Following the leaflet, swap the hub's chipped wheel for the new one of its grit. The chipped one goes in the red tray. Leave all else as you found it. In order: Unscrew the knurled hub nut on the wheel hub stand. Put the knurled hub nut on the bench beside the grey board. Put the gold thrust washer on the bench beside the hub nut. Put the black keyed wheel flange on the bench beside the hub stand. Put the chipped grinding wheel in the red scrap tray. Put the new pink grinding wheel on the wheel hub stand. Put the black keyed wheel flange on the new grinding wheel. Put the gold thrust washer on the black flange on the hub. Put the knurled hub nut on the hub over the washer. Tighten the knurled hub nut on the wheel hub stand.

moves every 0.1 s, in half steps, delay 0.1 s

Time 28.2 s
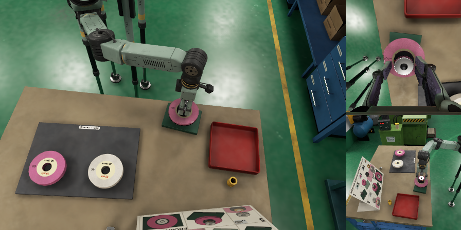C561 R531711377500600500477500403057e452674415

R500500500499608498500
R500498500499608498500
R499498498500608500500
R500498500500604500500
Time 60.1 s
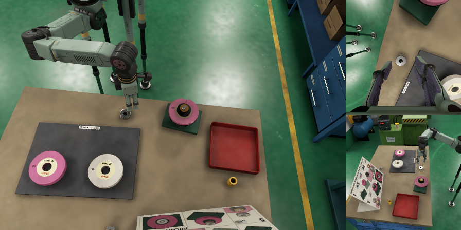C561 R480709379500600500529500404056e399673412

R561484498
R568490497
R570494498
R572496498
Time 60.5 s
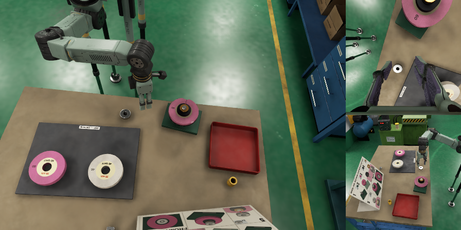C561 R493706379500600501529501404056e413671410

R571494496
R572494493
R572494493
R571494496
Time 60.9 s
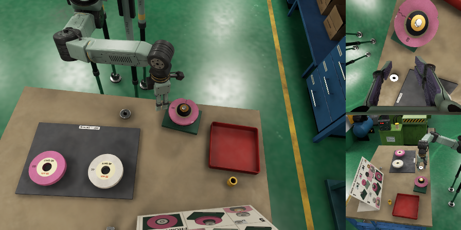C561 R509705378500600501529501404056e429671410

R570492498
R570494498
R570496498
R559502498
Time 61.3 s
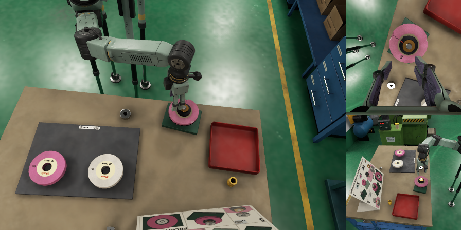C561 R523704377500600501529501404056e446671414

R547508499
R530514499
R517518500
R506518500
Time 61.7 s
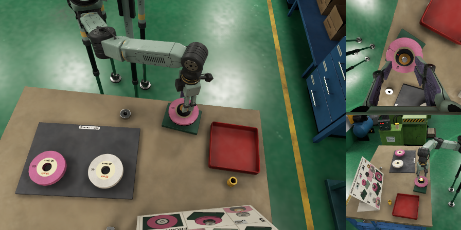C561 R531706377500600500529500404056e454673416

R502514499
hold
hold
hold
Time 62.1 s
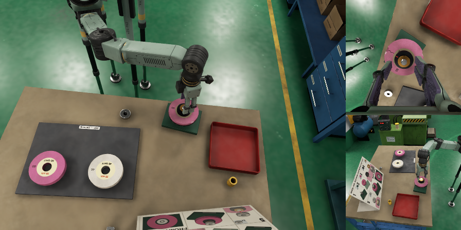C561 R531708377500600500529500404056e454673416

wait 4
R500504500500500500490
R499508498
R497514499
R497516499
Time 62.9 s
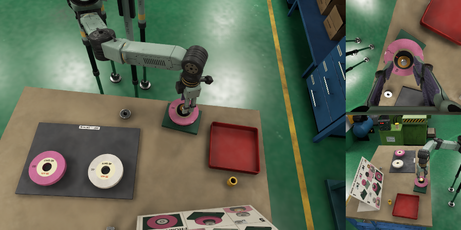C561 R531710377500600500529500404046e453674415

R499518496
R499518496
R499516498
R499512498
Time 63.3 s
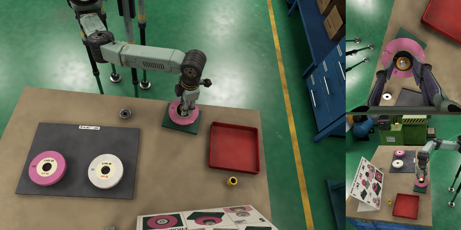C561 R530713376500600500529500404046e451676414

hold
hold
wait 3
R501500502
R501500504500500500460
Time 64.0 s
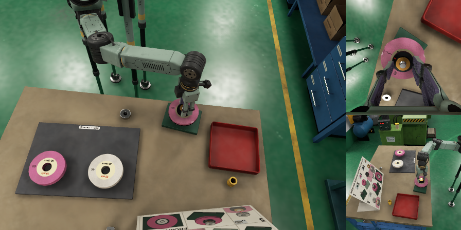C561 R530714376500600500529500404046e451676414

R501500504500500500460
R500500500500500500460
R500500500500500500460
R500500500500500500465
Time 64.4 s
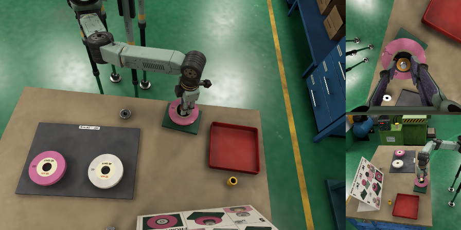C561 R530714377500600500529500404034e451676414

hold
hold
hold
R500498500
R500494500
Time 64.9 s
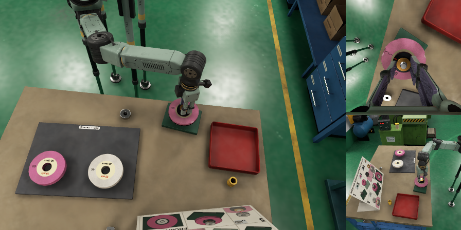C561 R530714377500600500529500404034e451676414

R500490500
R500488500
R500484500
R498478501
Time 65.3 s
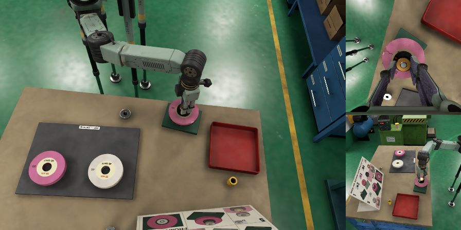C561 R530712377500600500529500404034e452675414

R498474501
R500472500
R496474501
R492476501
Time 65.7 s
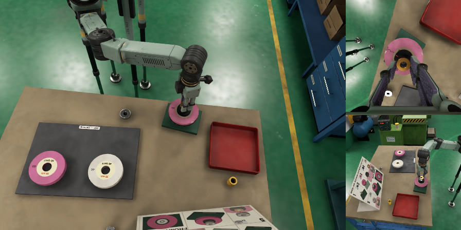C561 R530706377500600500529500404034e453672416

R481480501
R470488501
R458498501
R450506504
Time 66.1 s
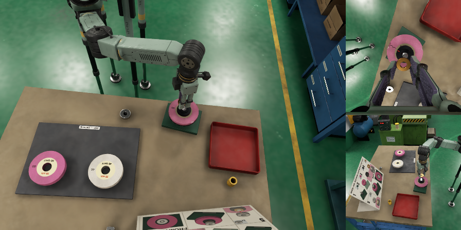C561 R525703377500600500529500404034e447671414

R446510504
R440512506
R434514506
R431514510
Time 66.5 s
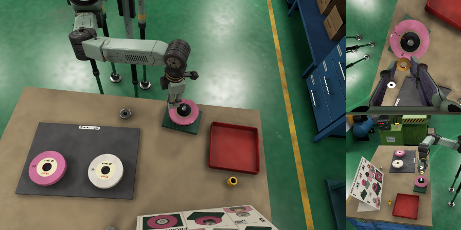C561 R514705378500600499529499404034e431671411

R433514509
R436518506
R446528504
R458538503
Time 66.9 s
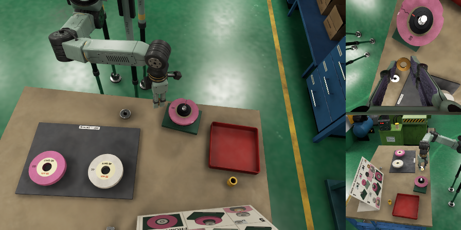C561 R500709380500600499529499404034e416672409

R469544503
R477548501
R485554499
R493554498
